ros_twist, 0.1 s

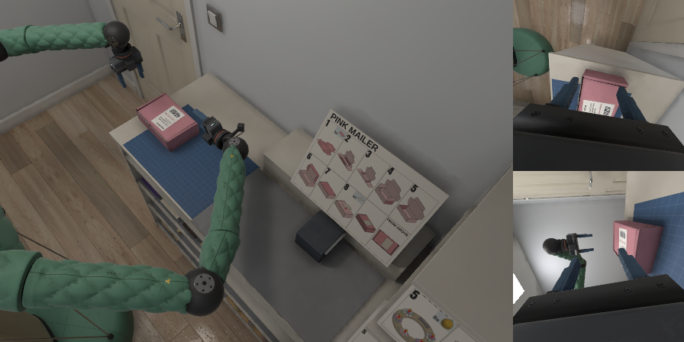R 859 -79 176, 4 99 -12, 17 -13 -98, 70. L 791 259 182, 0 0 -100, 100 -1 0, 70. Base. Camera 364 -914 1253, 38 41 -83, 74 -68 0

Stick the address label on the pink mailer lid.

finished: true
